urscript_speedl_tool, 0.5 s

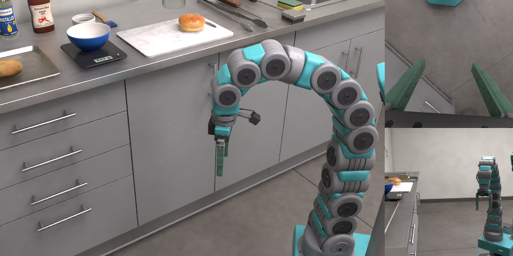R 84 794 1028, 0 100 0, -20 0 -98, 80. Camera 1581, 0 55 83, 100 0 0

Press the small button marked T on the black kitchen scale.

speedl(in_tool([-0.001, 0.000, -0.077, 0.00, 0.00, 0.00]), a=5)
rq_move(0)
